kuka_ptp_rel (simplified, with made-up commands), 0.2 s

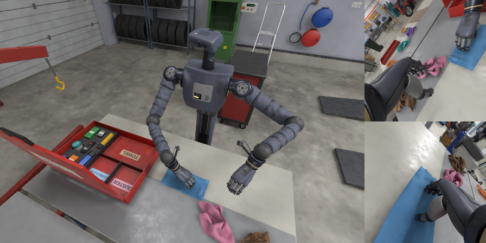R joints 43 11 -56 73 67 -65 -49, 513 49 17, 1 1 -100, 2 100 1, 72, tips 15 3 125, 21 90 126, 4 90 125, -12 91 122, -27 92 108. L joints 40 70 -43 109 73 -57 3, 519 316 183, 1 0 -100, -87 50 -1, 50, tips 15 -15 125, 21 -79 126, 4 -79 126, -13 -80 122, -28 -82 110. Torso joints 768. Base. Camera 1011 228 982, -69 -28 -67, -38 92 1

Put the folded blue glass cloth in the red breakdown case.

R: PTP_REL {A1 -0.19, A2 -0.07, A3 -0.07, A4 -0.17, A5 -0.09, A6 0.23, A7 -0.14}
L: GRIP(50.0)
